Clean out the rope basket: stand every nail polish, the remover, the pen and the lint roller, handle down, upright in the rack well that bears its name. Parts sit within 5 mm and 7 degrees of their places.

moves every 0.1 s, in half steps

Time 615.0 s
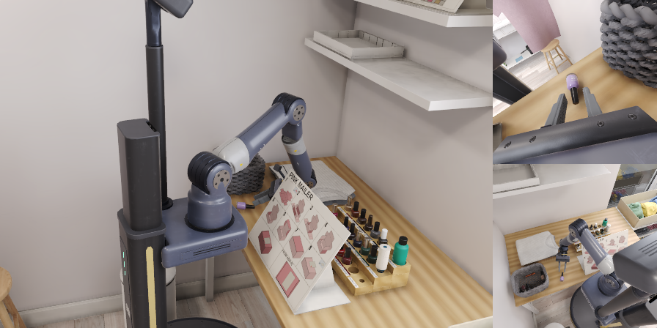C526 R520750677416553510512499599033e544641649

R493508498
R493508496
R493508496
R493508498
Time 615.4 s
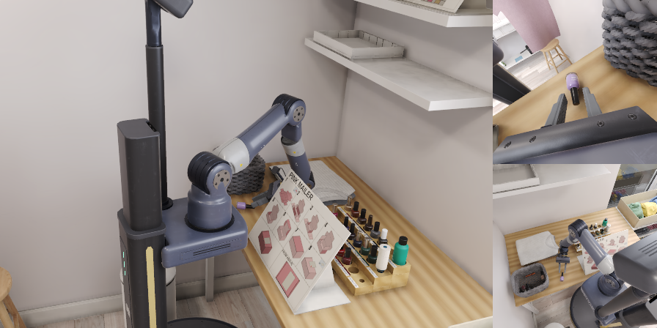C526 R519752677416554510512499599033e544642650

R493506498500500500503
R493506496
R491508496
R491508496500500500496
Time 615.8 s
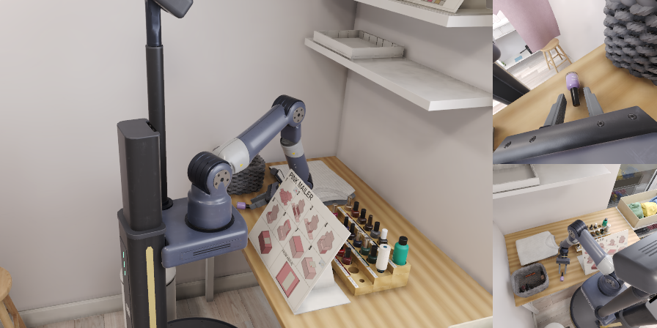C526 R517754677416553510512499599036e544643650

R491508498
R491506498
R491506498
R494506500
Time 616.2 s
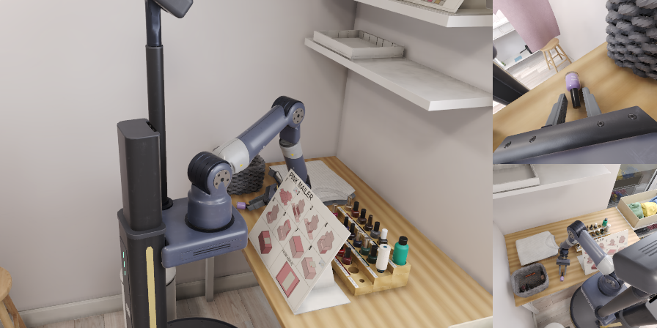C526 R515756676416553510512500599032e544645651

R496504499
hold
R498500499
hold
hold
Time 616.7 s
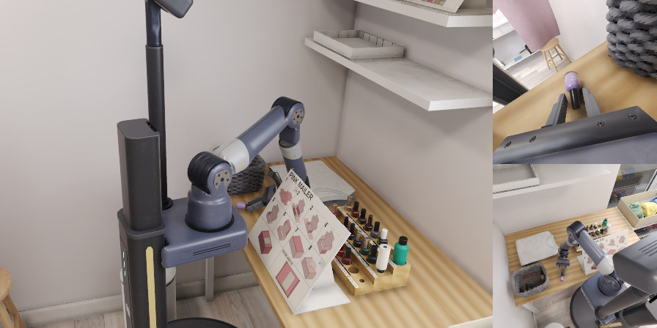C526 R515757677416553510512500599032e544645652

hold
R499498498500500500495
hold
R499498498500500500495
R499498498500500500495
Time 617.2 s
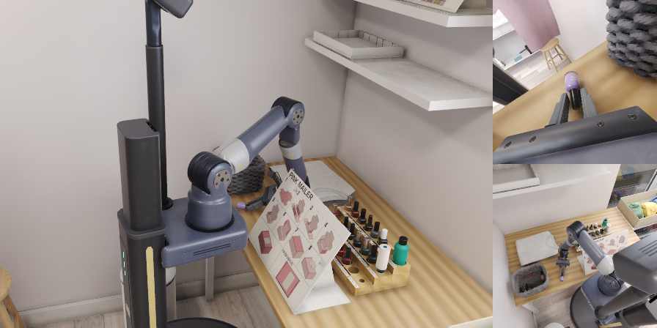C526 R515757677416553510512500599025e544645652

R499500498500500500495
R499500498500500500495
R499498498500500500495
R499498498502500499495
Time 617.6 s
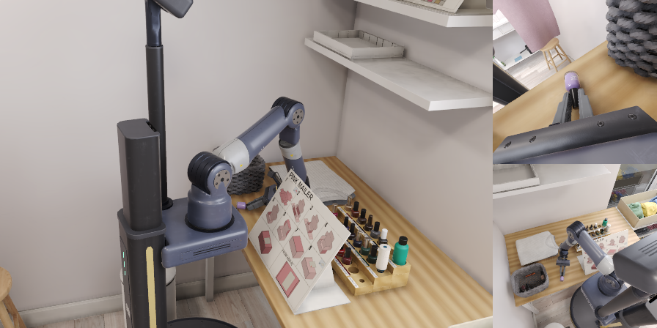C526 R515757677416553510512500599015e544645652

R498498499502500499495
R499498498500500500500
R499498498500500500495
hold
hold
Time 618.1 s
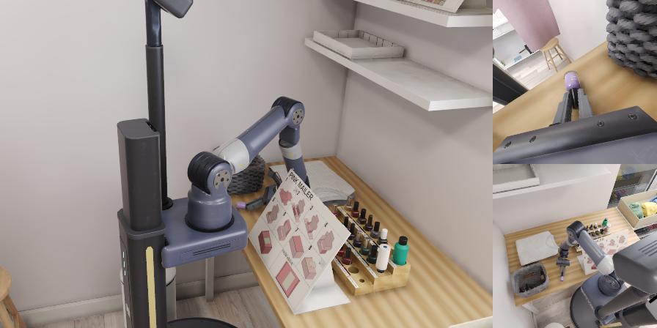C526 R515757677416553510512499599015e544645652

R499496498
R499492498
R499486498
R499478498
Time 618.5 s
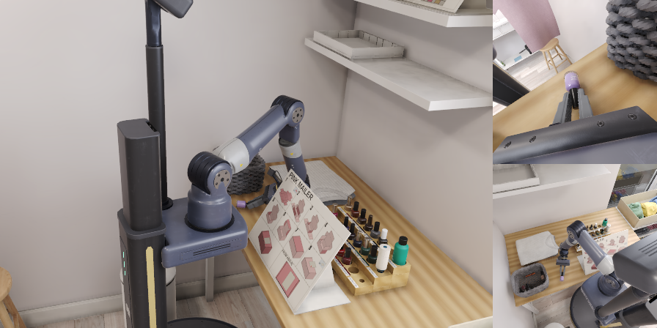C526 R515755677416554510512499599015e543644651

R499462498
R499446498
R510436497497498497500
R524432495491498492500
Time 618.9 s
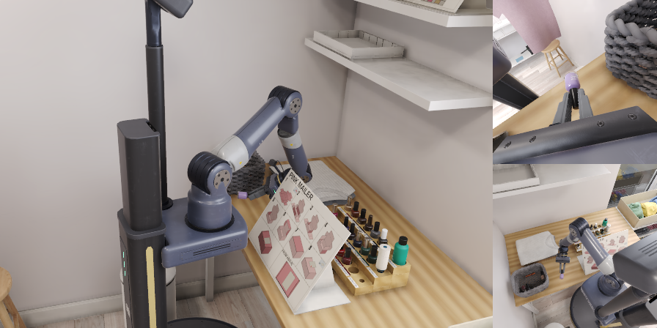C526 R517743677417556509511501599015e540635649

R545432489485498485500
R563436486481498478500
R570436484480500474500
R570438482480504473500
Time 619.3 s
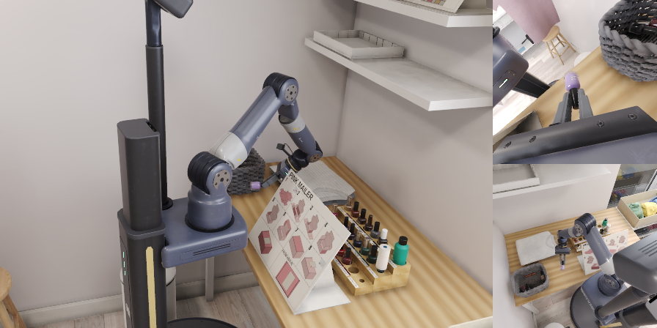C526 R530729674428569500512513598015e535621642

R569438480479506471500
R567438479479506471500
R562438478482508472500
R559440479482510474500
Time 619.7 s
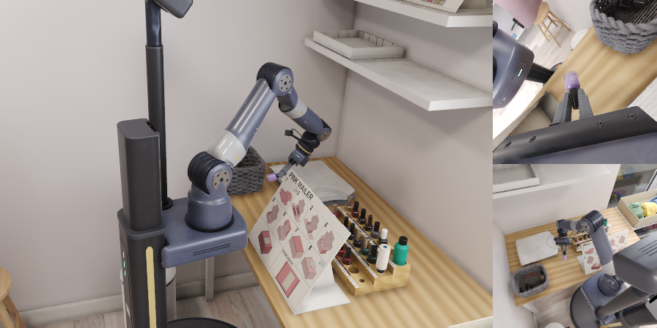C526 R545715670444583493522523595015e529611634

R556444476482512474500
R551450473482514474500
R548458472484516473500
R550466471484516471500
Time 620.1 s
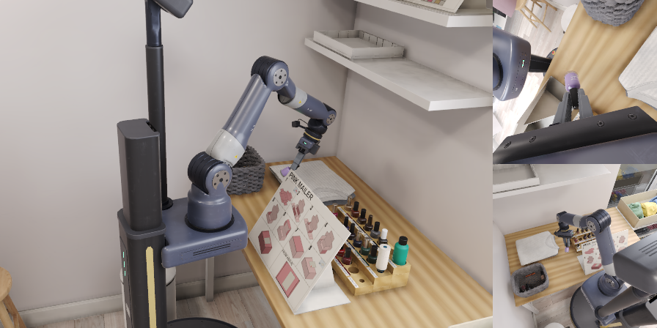C526 R557705664461591487538529588015e525605629

R551472467482516472500
R548478465482518474500
R548486463482520474500
R546492464482520474500
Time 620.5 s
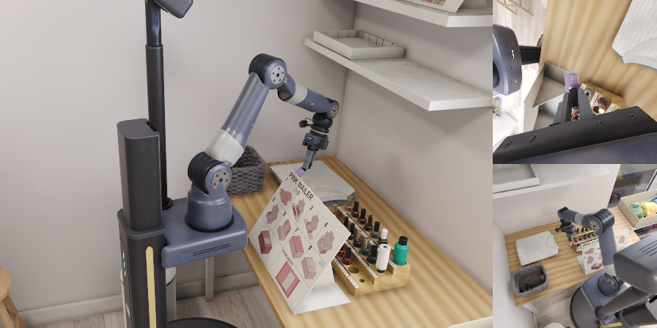C526 R568701657477595478557531576015e523603626

R546500464484518473500
R543506463484518473500
R543514461484518473500
R545520460485516475500
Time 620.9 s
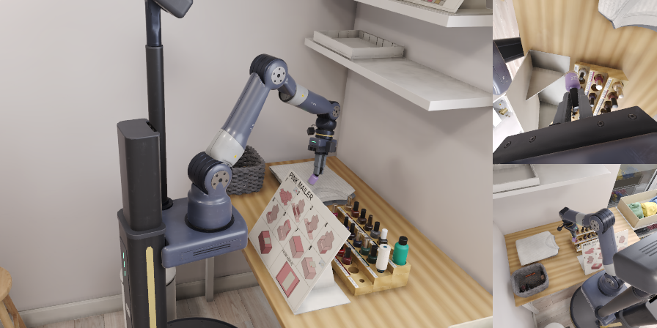C526 R578704649493595469572527564015e524603625

R545526460487516475500
R544530458485516471500
R546530458485516469500
R547530460487514470500
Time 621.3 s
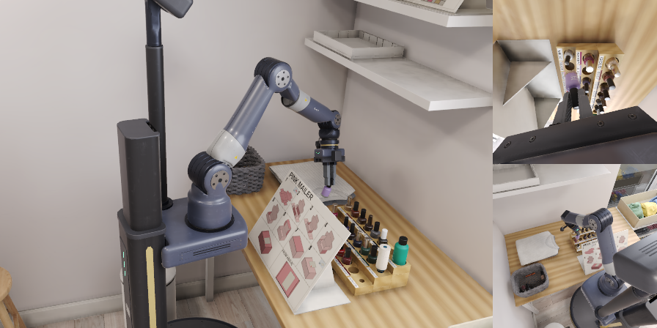C526 R588710640508591458584516552015e527605626

R547534462490512472500
R542534465492510473500
R534538472495506476500
R524540481497504482500
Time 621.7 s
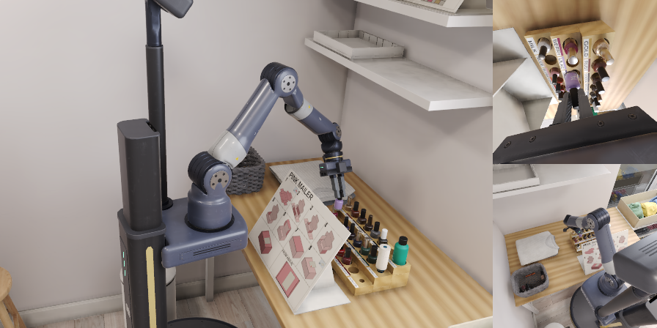C526 R597719633521586453589503545015e532609627

R512540490499502490500
R503540495
R499536498499500498500
R499530498
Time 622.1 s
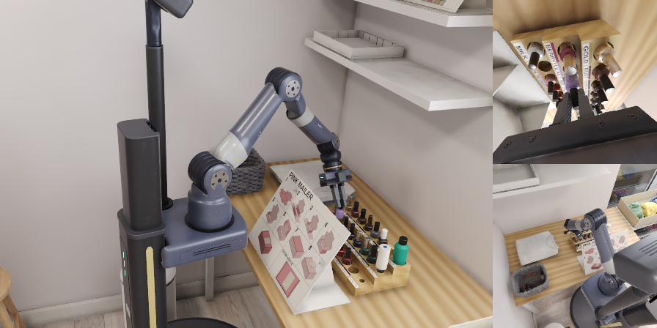C526 R598727633524585452590500545015e536614630

R499520498
R499512498
R498504499
hold
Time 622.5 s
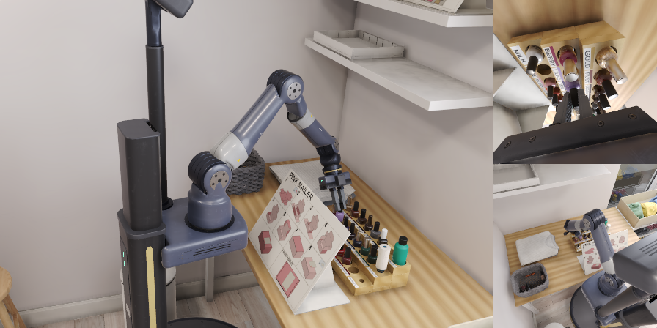C526 R598730633524585452589500545015e538616631

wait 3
R499500498
R501504498
R502506499
R500508500
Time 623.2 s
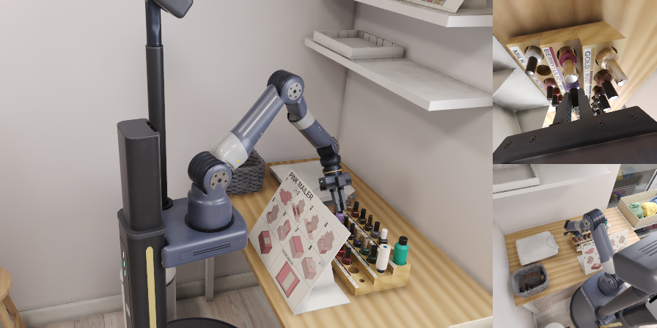C526 R598730633524585452589500545015e538616631

R498508499
R498510499
R499510498
R499508498
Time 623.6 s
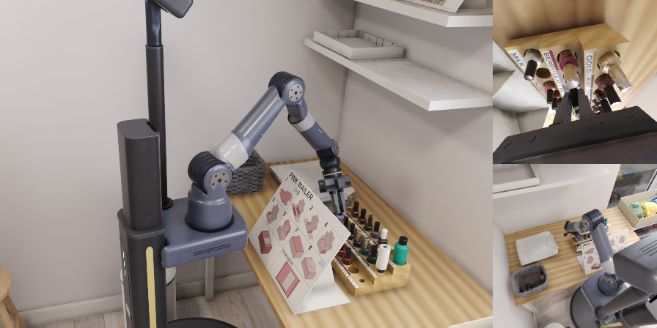C526 R598733633524585452589500545015e539618632

R499508498
R498510499
R498510499
R499508498
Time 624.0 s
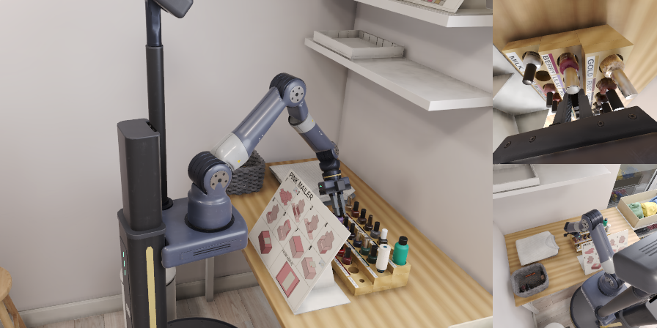C526 R598735633524585452589500545015e540619632

R499508498
R499508498
R499510498
R499508498
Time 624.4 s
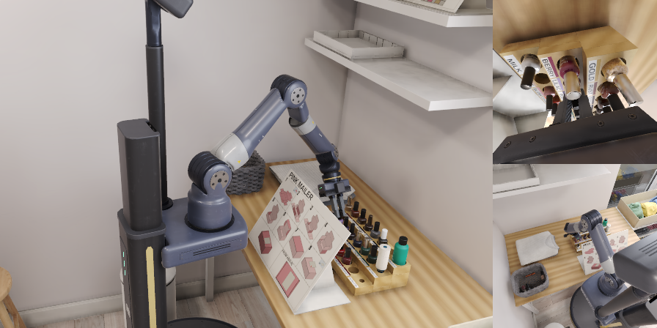C526 R598737633524585452590500545015e541621633

R499498498
hold
hold
hold
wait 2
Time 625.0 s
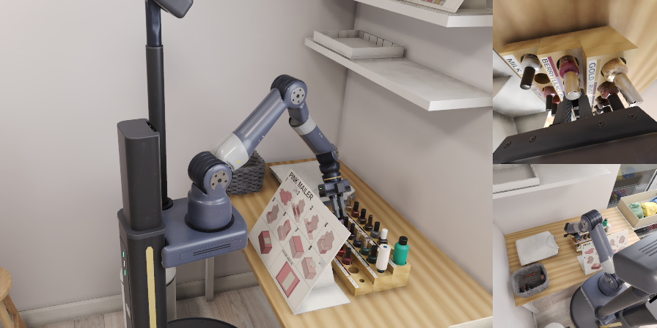C526 R598737633524585452589500545015e541621633

R498498499500500500514
R498498499500500500506
hold
R498496499
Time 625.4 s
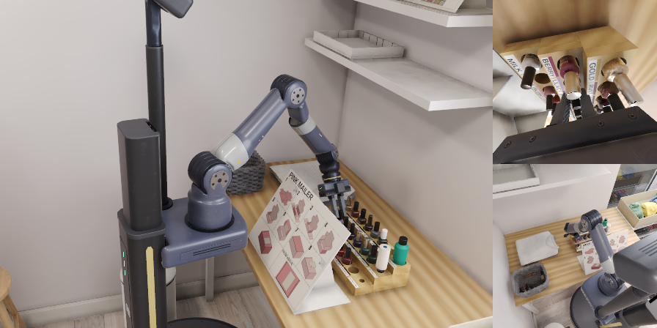C526 R598737633524585452589500545021e541620633

R498492501
R497482503
R497472505
R495462505
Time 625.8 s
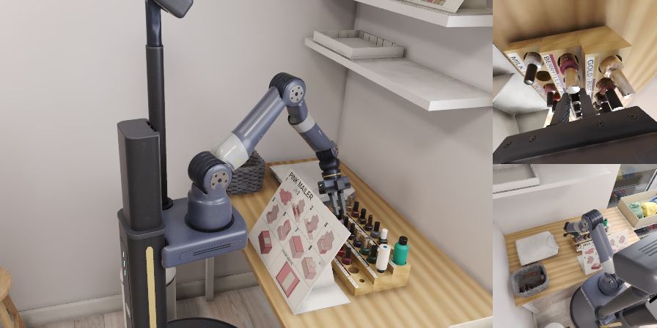C526 R598735633524585452589500545021e539618632

R493456506
R494450508
R495448505
R497456503
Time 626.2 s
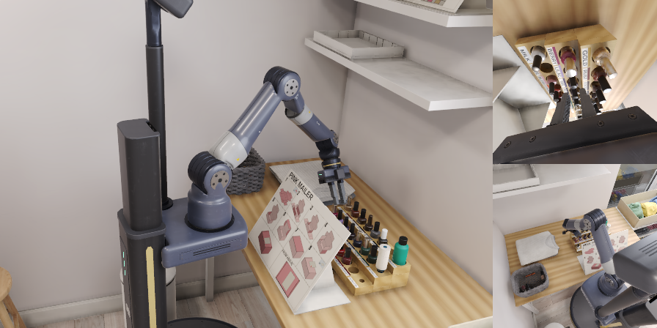C526 R597723635524585452589500545021e534613630

R496472501
R498486499
hold
hold
